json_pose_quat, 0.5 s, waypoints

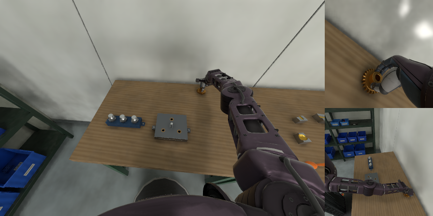R 683 -379 29, -1 0 -100, 94 -34 -1, 25, tips 13 21 104, 20 58 105, 5 58 105, -9 36 47, -18 35 43. Base. Head -8 51. Camera 128 -14 553, 62 -8 -78, -14 -99 0
{"arm": {"position": [0.683, -0.379, 0.029], "rotation": [0.004, -0.818, -0.575, 0.002], "gripper": 0.025, "thumb": [0.013, 0.021, 0.104], "index": [0.020, 0.058, 0.105], "middle": [0.005, 0.058, 0.105], "ring": [-0.009, 0.036, 0.047], "little": [-0.018, 0.035, 0.043]}, "base": [0.000, 0.000, 0.000], "head": [-0.138, 0.891]}

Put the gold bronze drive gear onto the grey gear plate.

{"arm": {"position": [0.670, -0.370, 0.085], "gripper": 0.010, "thumb": [0.014, 0.042, 0.097], "index": [0.018, 0.046, 0.102], "middle": [0.005, 0.047, 0.101]}}
